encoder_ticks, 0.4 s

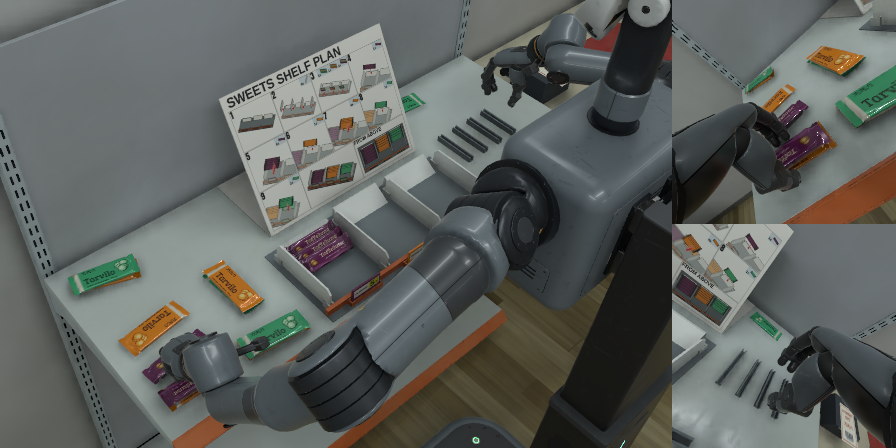R joints -21 69 -1 130 40 -56 39, 468 -373 154, 0 0 -100, 100 0 0, 42, tips 17 17 124, 26 76 125, 6 76 125, -13 40 67. L joints -38 90 -17 100 -15 0 97, 376 506 26, 0 0 -100, -100 3 0, 46, tips 17 -16 123, 26 -78 124, 6 -79 125, -13 -40 66. Torso joints 797. Base. Camera -307 838 1194, 50 -47 -73, -66 -75 3
1815,2838,2041,3524,2504,1415,2490,42,17,17,124,26,76,125,6,76,125,-13,40,67,1613,3072,1854,3185,1874,2049,3154,46,17,-16,123,26,-78,124,6,-79,125,-13,-40,66,797,0,0,2048

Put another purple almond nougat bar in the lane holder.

1815,2838,2041,3524,2504,1415,2490,42,17,17,124,27,76,125,6,75,124,-13,40,66,1617,3074,1850,3185,1876,2049,3156,33,17,-23,124,26,-72,124,6,-71,125,-13,-40,66,797,0,0,2048
